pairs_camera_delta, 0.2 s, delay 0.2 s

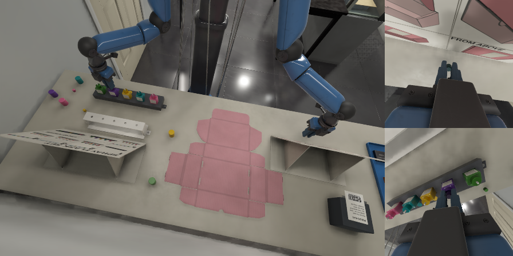R -412 -213 881, -6 44 90, -90 -40 14, 13. L 582 30 895, -5 44 90, -98 -18 3, 13. Base. Camera 827, 6 -44 -90

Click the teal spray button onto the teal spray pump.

R: position x=+0 y=+0 z=+0 grip=-6 | L: position x=+1 y=-4 z=-7 rotation rx=+0.1 ry=-0.1 rz=+0.1 grip=-6 | base forward=+0 left=+0 turn_left=+0.0
